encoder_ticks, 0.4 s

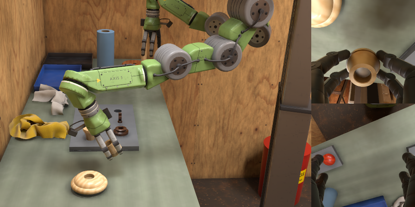R joints 4 -12 96 34 108 161 14, 504 -226 217, 0 0 -100, 0 100 0, 126, tips 18 -74 147, 18 74 147, -18 74 147, -18 -74 147. L joints 36 31 41 15 61 -150 150, 447 467 73, -37 -24 -90, 55 -83 -1, 42, tips 19 29 146, 18 -29 146, -18 -29 146, -18 30 146. Torso joints 762. Base. Camera 47 1624 735, 21 -90 -38, -97 -24 4
2093,1907,3141,2432,3279,3884,2210,126,18,-74,147,18,74,147,-18,74,147,-18,-74,147,2454,2406,2513,2224,2739,338,3752,42,19,29,146,18,-29,146,-18,-29,146,-18,30,146,762,0,0,2048

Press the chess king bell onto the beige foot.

2093,1907,3140,2433,3279,3884,2210,126,18,-74,147,18,74,147,-18,74,147,-18,-74,147,2487,2321,2586,2348,2692,385,3696,27,19,22,145,18,-20,145,-18,-19,144,-18,19,144,762,0,0,2048
